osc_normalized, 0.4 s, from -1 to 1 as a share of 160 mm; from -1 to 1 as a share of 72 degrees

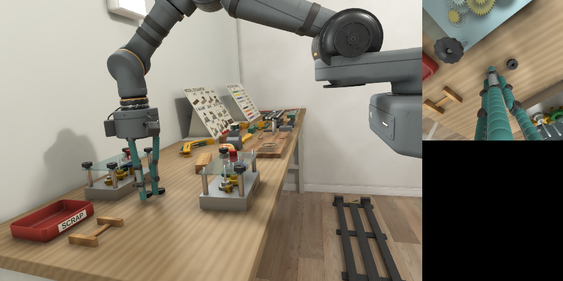R 653 98 828, 0 0 -100, 14 -99 0, 24. Base. Camera 268 638 1062, 35 -92 -19, -94 -34 -8

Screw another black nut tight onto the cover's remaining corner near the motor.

[-0.262, 0.011, 0.334, 0.004, -0.001, 0.544, 1.00, 0.000, 0.000, 0.000]
